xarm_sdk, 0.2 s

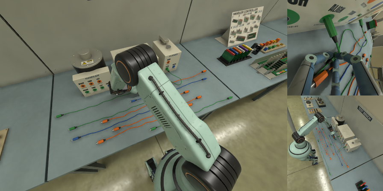R 531 -20 19, 19 -80 -57, -77 -48 41, 10, tips 0 -15 146, 8 5 145, -11 9 146. Base. Head -22 55. Camera 39 183 670, 53 -22 -82, -38 -93 0
arm.set_servo_cartesian([531.1, -20.4, 18.6, 144.1, -45.0, -31.2])
arm.set_gripper_position(60)
arm.move_thumb(0.0, -15.1, 145.9)
arm.move_index(8.0, 4.6, 144.8)
arm.move_middle(-11.5, 9.2, 145.7)
base.move(0.0, 0.0, 0.0)
head.move(-22.1, 55.1)

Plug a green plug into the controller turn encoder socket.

arm.set_servo_cartesian([531.2, -20.4, 18.1, 144.1, -45.0, -31.6])
arm.set_gripper_position(0)
arm.move_thumb(0.0, -12.8, 144.6)
arm.move_index(8.0, 4.4, 144.4)
arm.move_middle(-8.9, 5.5, 144.1)
base.move(-0.1, 0.0, 0.0)
